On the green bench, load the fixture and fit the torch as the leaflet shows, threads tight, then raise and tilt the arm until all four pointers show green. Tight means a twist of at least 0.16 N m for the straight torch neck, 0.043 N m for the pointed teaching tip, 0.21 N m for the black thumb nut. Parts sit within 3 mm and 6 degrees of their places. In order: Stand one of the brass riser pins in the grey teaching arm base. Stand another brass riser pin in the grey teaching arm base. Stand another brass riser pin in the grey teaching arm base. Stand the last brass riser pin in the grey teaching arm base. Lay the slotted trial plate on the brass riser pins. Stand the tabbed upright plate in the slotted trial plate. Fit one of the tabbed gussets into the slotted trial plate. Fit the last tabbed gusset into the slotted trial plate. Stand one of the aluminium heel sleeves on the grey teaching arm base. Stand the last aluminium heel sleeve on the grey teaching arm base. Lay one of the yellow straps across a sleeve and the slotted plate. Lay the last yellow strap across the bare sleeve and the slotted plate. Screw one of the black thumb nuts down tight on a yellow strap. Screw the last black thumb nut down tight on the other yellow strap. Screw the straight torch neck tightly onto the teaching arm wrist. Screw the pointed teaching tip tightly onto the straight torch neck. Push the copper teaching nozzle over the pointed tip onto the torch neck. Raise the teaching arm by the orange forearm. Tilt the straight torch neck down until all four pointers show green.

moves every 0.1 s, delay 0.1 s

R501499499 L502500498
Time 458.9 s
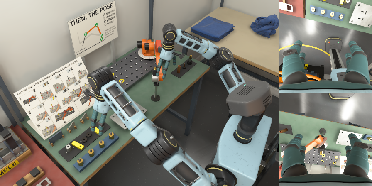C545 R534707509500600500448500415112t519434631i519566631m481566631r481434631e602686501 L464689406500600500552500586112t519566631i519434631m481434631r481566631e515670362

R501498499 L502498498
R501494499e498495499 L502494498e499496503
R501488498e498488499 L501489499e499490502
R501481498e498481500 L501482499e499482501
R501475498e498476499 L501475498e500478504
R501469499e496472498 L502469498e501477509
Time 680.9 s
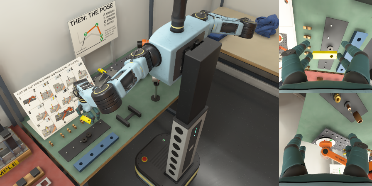C545 R577734620451587506488500401112t519434631i519566631m481566631r481434631e647675555 L429752466500600499585500447079t519547631i519452631m481459631r481538631e466661409

L528489557501504499500
L527489557500504499500
L527490557
L528490557501503500500
L528491557501504500500
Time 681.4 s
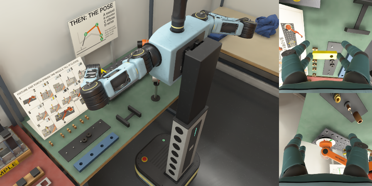C545 R577734620451587506488500401112t519434631i519566631m481566631r481434631e647675555 L441747490500600499582499442079t519547631i519452631m481459631r481538631e452667419

L528491557501504500500e463516552
L528493557501504500500
L528493557501504500500
L528494557501504500500
L528493557500504500500
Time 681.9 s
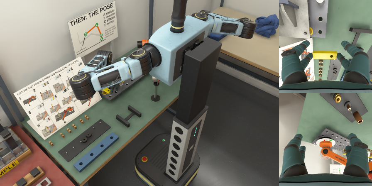C545 R577734620451587506488500401112t519434631i519566631m481566631r481434631e647675555 L453744515500600500578500438079t519547631i519452631m481459631r481538631e436674442

L528494557500503500500
L528495556501503500500e493507567
L526501550501503500500
L522509541501503500500
L514518526
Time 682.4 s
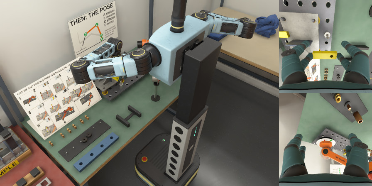C545 R577734621451587506488500401112t519434631i519566631m481566631r481434631e647675555 L464742539500600499575499434079t519547631i519452631m481459631r481538631e431678471

L506523512
L501519502
hold
hold
hold
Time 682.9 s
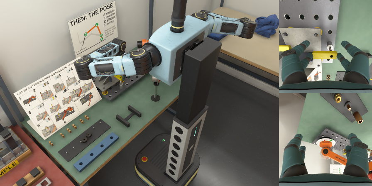C545 R577734621451587506488500401112t519434631i519566631m481566631r481434631e647675555 L468749546500600499574500433079t519547631i519452631m481459631r481538631e433683479

hold
hold
hold
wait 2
L501499497
hold
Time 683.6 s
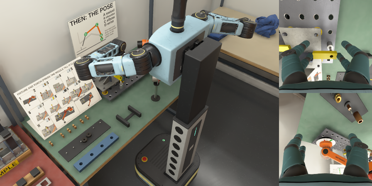C545 R577734621450587506488500401112t519434631i519566631m481566631r481434631e647675555 L468750546500600500574500433079t519547631i519452631m481459631r481538631e433683479

hold
L500499498
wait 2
L500500498
L500503498499500501500
L500505498499500502500
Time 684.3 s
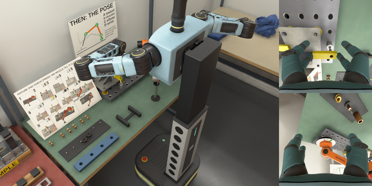C545 R577734621450587506488500401112t519434631i519566631m481566631r481434631e647675555 L468750546500600500574500433079t519547631i519452631m481459631r481538631e433683479

L500505499499500502500
L500503499
L500503498
L500504498
L500505498
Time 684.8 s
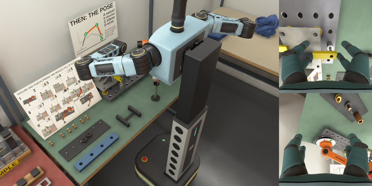C545 R577734621450587506488500401112t519434631i519566631m481566631r481434631e647675555 L468752545498600498574500433079t519547631i519452631m481459631r481538631e433684480

L500506498
L501507498
L501507499
L500507499
L500506499
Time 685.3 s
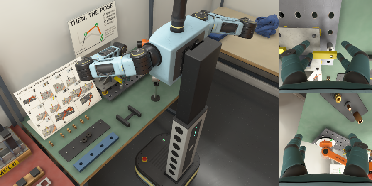C545 R577734621450587506488500401112t519434631i519566631m481566631r481434631e647675555 L468755545498600498574500433079t519547631i519452631m481459631r481538631e433685480

L500506498
L501506498
L500506498
L500506499
L500507499
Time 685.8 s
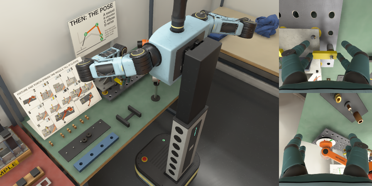C545 R577734621450587506488500401112t519434631i519566631m481566631r481434631e647675555 L468758545498600498574500433079t519547631i519452631m481459631r481538631e434686480

L500499499
hold
hold
hold
hold
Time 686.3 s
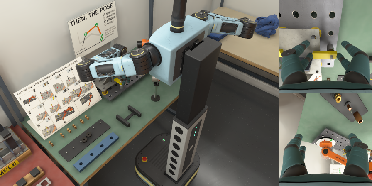C545 R577734621450587506488500401112t519434631i519566631m481566631r481434631e647675555 L467758545498600498574500433079t519547631i519452631m481459631r481538631e434686480

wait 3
L500498499
L500500499
L500503499
L500505498
L500506498
L500505498
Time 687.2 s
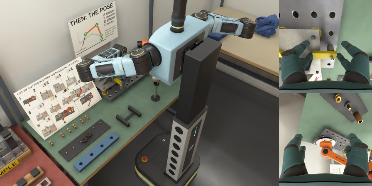C545 R577734621450587506488500401112t519434631i519566631m481566631r481434631e647675555 L467758546498600499574500433079t519547631i519452631m481459631r481538631e434687480

hold
hold
L500502499
L500499499500500500500
hold
hold
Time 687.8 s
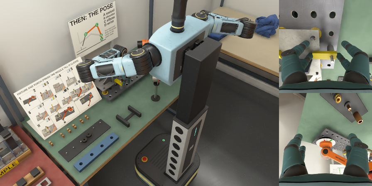C545 R577734621450587506488500401112t519434631i519566631m481566631r481434631e647675555 L467759546498600499574501433079t519547631i519452631m481458631r481538631e434687480

hold
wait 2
L500500498499500500500m500510500r500489499
Lm500504500r500496500
Lt500501500i500499500m500499500r500501500
Lt500504500i500497500m500497500r500503500
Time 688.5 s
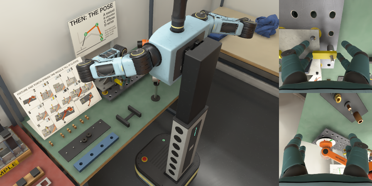C545 R577734621450587506488500401112t519434631i519566631m481566631r481434631e647675555 L467759546498600498574500433079t519547631i519452631m481458631r481538631e434687480

Lt500505500i500495500m500495500r500505500
Lt500502500i500495500
L500500499i500496500
Li500497500m500499500
hold
L500497499i500498500
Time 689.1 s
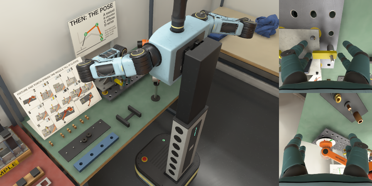C545 R577734621450587506488500401112t519434631i519566631m481566631r481434631e647675555 L467759545498600498574500433088t519551631i519447631m481453631r481543631e434687480

L500484499
L500467498i500499500m500499500r500502500
L497451491i500504500m500497500r500507500
L493445481500498500500
L485455463500495500500
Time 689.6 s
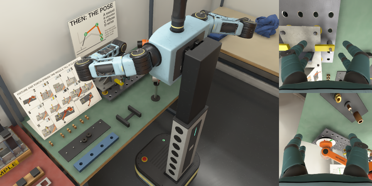C545 R577734621450587506488500401112t519434631i519566631m481566631r481434631e647675555 L467748544498600499574500433088t519551631i519447631m481452631r481546631e433684479

L477471447500493500500
L472483435500491500500
L470489430500491499500
L470491429500490499500
L470494429499490499500
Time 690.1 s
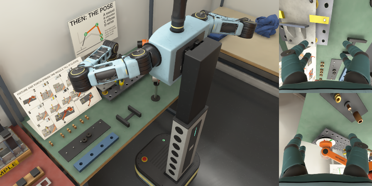C545 R577734621450587506488500401112t519434631i519566631m481566631r481434631e647675555 L457737521499600500581501441085t519551631i519449631m481450631r481550631e433676453

L471497429499490500500
L471501429499491500500
L471505429499491500500
L470508430499491500500e557481448
L470512431499490500500
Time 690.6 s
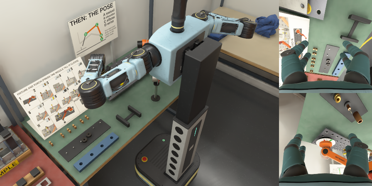C545 R577734620450587506488500401112t519434631i519566631m481566631r481434631e647675555 L444737492500600500588501453085t519551631i519449631m481450631r481550631e451666420

L471514432500490500500
L471516432500490499500
L472518433500491500500e537489484
L476524443499492500500e522494491
L481532455499494500500e509499496
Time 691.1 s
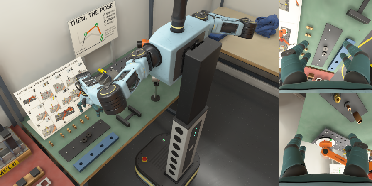C545 R577734620450587506488500401112t519434631i519566631m481566631r481434631e647675555 L432743463501600501594500466085t519551631i519449631m481450631r481550631e472660407

L489537473
L494539487
L498537497
L500533500
L501521501
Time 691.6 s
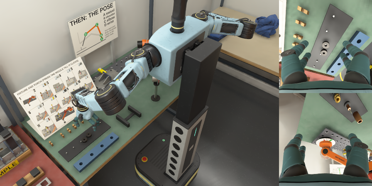C545 R577734620450587506488500401112t519434631i519566631m481566631r481434631e647675555 L428759454501600500595499470085t519551631i519449631m481450631r481550631e471661407

L501510500
hold
hold
hold
hold
hold
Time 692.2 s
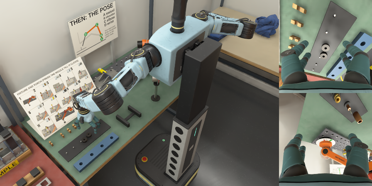C545 R577734620450587506488500401112t519434631i519566631m481566631r481434631e647675555 L428763454501600500595500470085t519551631i519449631m481450631r481550631e468662409

hold
L500500501
L500500502
hold
hold
L500500501
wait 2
Lt500487500i500512500m500512500r500488500
L500502500500499500500
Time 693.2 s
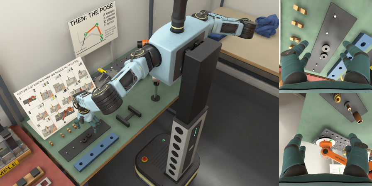C545 R577734620450587506488500401112t519434631i519566631m481566631r481434631e647675555 L428763455501600500595500470085t519551631i519449631m481450631r481550631e467662409

L501511500t500488500i500512500m500512500r500489500
L501522499500499501500t500488500i500512500m500512500r500489500
L501528499t500489500i500512500m500512500r500488500
L501528500t500499500i500502500m500502500r500498500
L501519500t500492499i500513498m500513498r500487498
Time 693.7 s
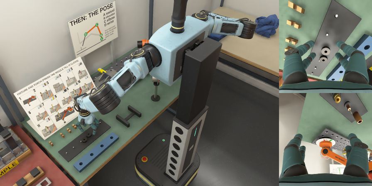C545 R577734620450587506488500401112t519434631i519566631m481566631r481434631e647675555 L428769454500600500596500471050t519532631i519466631m481467631r481534631e464663411

Lt500497500i500505500m500504500r500495500
Lt500490498i500514497m500514497r500486497
Lt499500500i500501500m500501500r500499500
Lt500501501i500498501m500498501r500502501
L500500500t500503501
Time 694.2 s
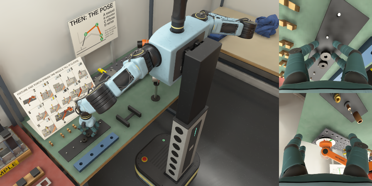C545 R577734620450587506488500401112t519434631i519566631m481566631r481434631e647675555 L428774454500600500596500471030t519524630i519477630m481478630r481523630e461664412

Li500497501r500503501
hold
Lm500499500
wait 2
Lt500488500i500512500m500513500r500487500
hold
Lt500488500i500513500m500513500r500488500
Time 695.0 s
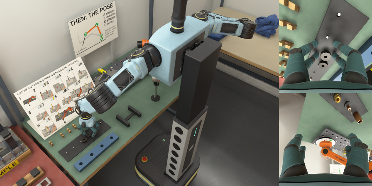C545 R577734620450587506488500401112t519434631i519566631m481566631r481434631e647675555 L428774454500600500596500471028t519522631i519477632m481477632r481522632e461664412

Lt500500499i500504498m500505498r500495498
L500500499t500495496i500512493m500517492r500483492
Lt500488493i500521487m500528485r500472485
Lt500483491i500526484m500534481r500466481
L500497500t500486493i500521487m500536479r500464479
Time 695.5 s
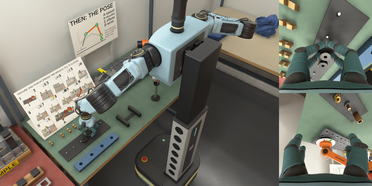C545 R577734620450587506488500401112t519434631i519566631m481566631r481434631e647675555 L428774454500600500596500471000t519509627i519496624m481481631r481520631e461664412

L501484500i500516491m500536479r500464479
L502470503i500515491e519494489
L509460515500502500500
L518458529500503500500r500464478
L527463544500504500500
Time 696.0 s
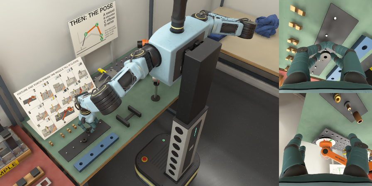C545 R577734620450587506488500401112t519434631i519566631m481566631r481434631e647675555 L429764457499600500595501470000t519508626i519498624m481481631r481519631e466663409

L531470553500505500500
L533476559500505499500r500464479
L532478562500505499500
L527480564500505499500
L521482566500505500500
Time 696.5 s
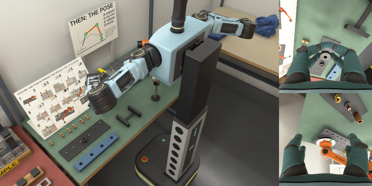C545 R577734620450587506488500401112t519434631i519566631m481566631r481434631e647675555 L442752480500600500593500463000t519508626i519498624m481481631r481519631e462664412

L514484569500505500500
L509486570500505500500e449516558
L503488571501505499500
L498489571501505500500
L493491571501504500500
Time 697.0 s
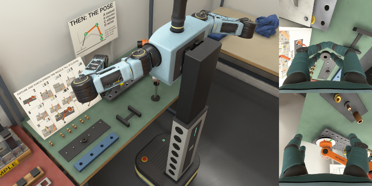C545 R577734620451587506488500401112t519434631i519566631m481566631r481434631e647675555 L447746509500600499590500457000t519508626i519498624m481481631r481519631e441671433

L490492571501504500500
L487494571501503500500
L485494570501503500500
L484495569501503500500
L483495569501503501500e501501565
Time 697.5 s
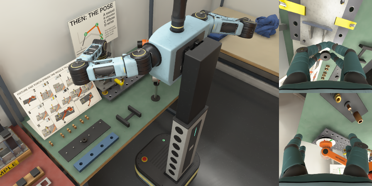C545 R577734621451587506488500401112t519434631i519566631m481566631r481434631e647675555 L442743540500600499588499452000t519508626i519498624m481481631r481519631e431675463

L483495569502503501500e506498564
L483496569502503501500
L483500565502503501500
L484506558501503501500
L489515540
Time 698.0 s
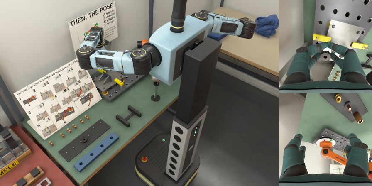C545 R577734621451587506488500401112t519434631i519566631m481566631r481434631e647675555 L435742569501600499586499448000t519508626i519498624m481481631r481519631e434675491

L493521520
L496518505502501501500
L497510499
hold
hold
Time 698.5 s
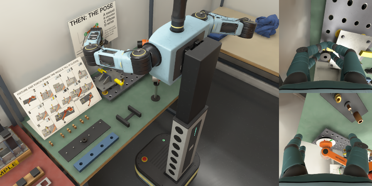C545 R577734621451587506488500401112t519434631i519566631m481566631r481434631e647675555 L433748577500600500585500447000t519508626i519498624m481481631r481519631e440679502

hold
hold
hold
hold
hold
hold
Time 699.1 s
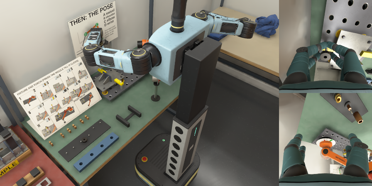C545 R577734621450587506488500401112t519434631i519566631m481566631r481434631e647675555 L433748577500600500585500447000t519508626i519498624m481481631r481519631e440679502

L500499497
hold
hold
hold
hold
hold
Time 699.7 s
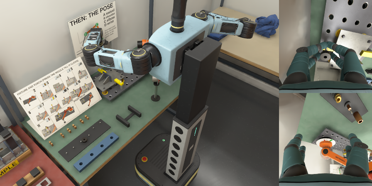C545 R577734621450587506488500401112t519434631i519566631m481566631r481434631e647675555 L433748577500600500585500447000t519508626i519498624m481481631r481519631e439679502

L501499498
hold
L500499498
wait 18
L501502498
L502504498499500501500
L502506498
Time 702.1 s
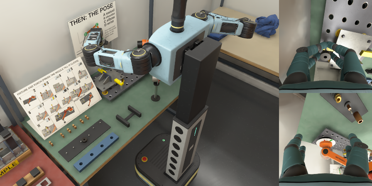C545 R577734621450587506488500401112t519434631i519566631m481566631r481434631e647675555 L433748577500600500585500447000t519508626i519498624m481481631r481519631e439679502

L502505499499500502500
L501504499
L501503498
L500504498
L500505498
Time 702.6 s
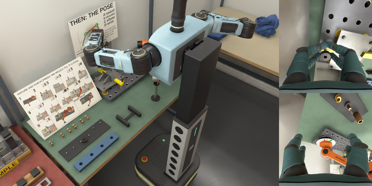C545 R577734621450587506488500401112t519434631i519566631m481566631r481434631e647675555 L433750577498600499585501447000t519508626i519498624m481481631r481519631e440680502

L500506499
L500507499
L500507498
L500507498
L500506498
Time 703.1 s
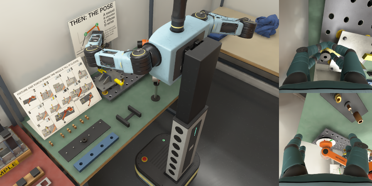C545 R577734621450587506488500401112t519434631i519566631m481566631r481434631e647675555 L433753577498600499585501447000t519508626i519498624m481481631r481519631e440681503

L500505498
L500503498
hold
L500499498
hold
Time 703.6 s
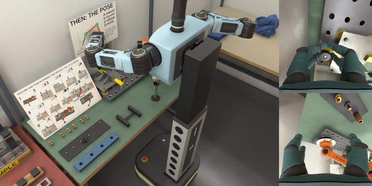C545 R577734621450587506488500401112t519434631i519566631m481566631r481434631e647675555 L433755577498600499585501447000t519508626i519498624m481481631r481519631e441682503

hold
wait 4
L503501494500524500500
L506501491500548500500
L507501488500567500500
L505501486500573500500e492495486
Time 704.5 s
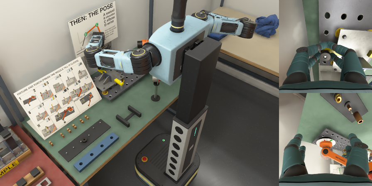C545 R577734621450587506488500401112t519434631i519566631m481566631r481434631e647675555 L434755576498600499571501429000t519508626i519498624m481481631r481519631e440682502

L502501485500574500500e492494487
L500501484500574500500e492493487
L497501485499574500500
L494501486499574500500
L492501487499574500500
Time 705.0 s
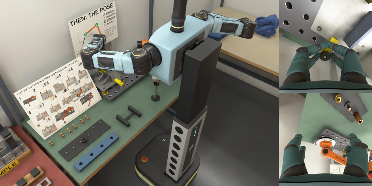C545 R577734621450587506488500401112t519434631i519566631m481566631r481434631e647675555 L435755571497600502471501404000t519508626i519498624m481480631r481518630e437680496

L490501489500574500500
L488501492500574500500e498497496
L487501494500574500500e499496500
L487500497499574500500
L487500500500574501500
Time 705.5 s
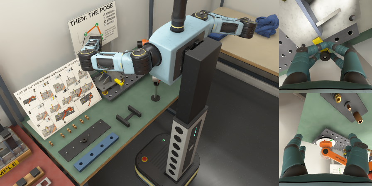C545 R577734621450587506488500401112t519434631i519566631m481566631r481434631e647675555 L431755568501600503402501481000t519508626i519498624m481480631r481518630e435679492

L488500502500575501500
L490501504500571501500
L493501503500550501500
L497500501500527500500
hold
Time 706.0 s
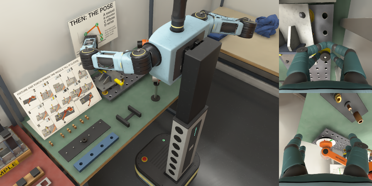C545 R577734621450587506488500401112t519434631i519566631m481566631r481434631e647675555 L427755569503600501433501574000t519508626i519498624m481480631r481518630e437680496

hold
hold
L500500497
L500499498
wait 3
L500500498500499500500t500490495i500514491m500535480r500466480
L500501497500498500500t500498499i500504498m500525488r500476489
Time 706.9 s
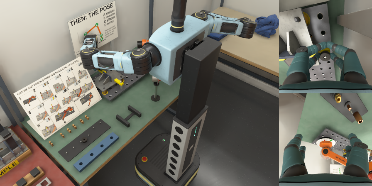C545 R577734621450587506488500401112t519434631i519566631m481566631r481434631e647675555 L426755570503600501439501579000t519508626i519498624m481480631r481518630e437680496

L500501497500495501500t500510503i500487505m500506497r500495498
L501500496500490501500t500517505i500477507m500495500r500506501
L504498495499471501500m500493500r500507500
L507497494499450502500m500493501r500507501
L510496494499435502500m500496500r500504500e498499496
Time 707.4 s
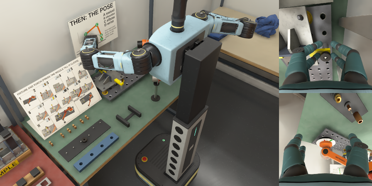C545 R577734621450587506488500401112t519434631i519566631m481566631r481434631e647675555 L427755569502600501429501570024t519522631i519482630m481477631r481523631e437680495

L512497496499429501500m500499500r500501500e499500497
L513499498500428500500
L512500500500428499500i500499500r500499500e501503501
L511500502500428499500e501501504
L510499504500427499500
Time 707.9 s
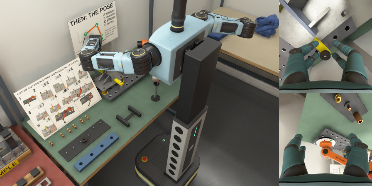C545 R577734621450587506488500401112t519434631i519566631m481566631r481434631e647675555 L431754568499600500402499478034t519525631i519475631m481474631r481526631e436681494

L509499507500427500500
L507499508500427500500
L504500509500428500500
L502500510501428500500e506504511
L499500510500428500500e507503511
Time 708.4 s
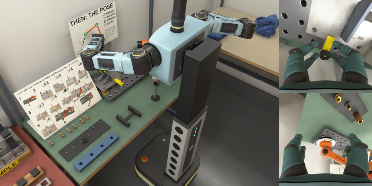C545 R577734621450587506488500401112t519434631i519566631m481566631r481434631e647675555 L435754571500600500472500404034t519525631i519475631m481474631r481526631e438682497

L498499510501427500500e506502511
L495499509500427500500e506502510
L494499507501431500500e504501509
L495499504501452500500e503502506
L497499501501474500500
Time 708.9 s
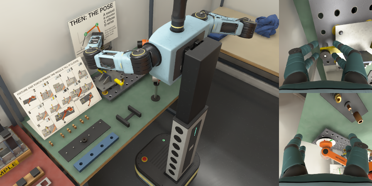C545 R577734621450587506488500401112t519434631i519566631m481566631r481434631e647675555 L434754576500600499571500429035t519525631i519475631m481474631r481526631e440683501

L499500499
hold
hold
hold
L500499499500501500500t500488500i500511500m500511500r500488500
hold
